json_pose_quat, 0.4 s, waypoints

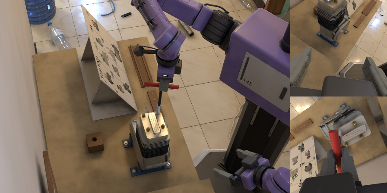R 355 -241 449, -1 0 -100, 81 58 -1, 14. L 395 63 365, -10 -80 -59, -99 13 0, 94. Base. Camera 1100 269 1592, -47 -37 -80, -66 75 5
{"right": {"position": [0.355, -0.241, 0.449], "rotation": [0.002, -0.456, -0.890, 0.002], "gripper": 0.014}, "left": {"position": [0.395, 0.063, 0.365], "rotation": [0.339, 0.588, -0.671, 0.299], "gripper": 0.094}, "base": [0.000, 0.000, 0.000]}

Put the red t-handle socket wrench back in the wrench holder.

{"right": {"position": [0.354, -0.240, 0.465], "rotation": [0.000, -0.435, -0.900, -0.001], "gripper": 0.011}, "left": {"rotation": [0.340, 0.588, -0.670, 0.299]}, "base": [0.000, 0.000, 0.001]}
